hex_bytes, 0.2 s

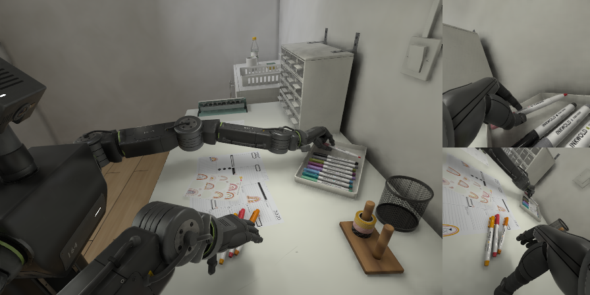R -23 397 268, 4 100 4, 73 -5 69, 81, tips 13 -10 103, 18 89 104, 3 90 105, -11 90 102, -24 88 86. L 335 424 656, 71 70 -1, -60 60 -53, 1, tips 13 -28 105, 13 -47 106, 6 -37 56, -8 -35 50, -18 -34 45. Camera 1198, -5 51 86, 99 10 0

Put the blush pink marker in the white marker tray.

8008008008008008000008008008008008008008008008008008008008008008007E581D827800800800FFC800800800800800800800800800800800800800800800
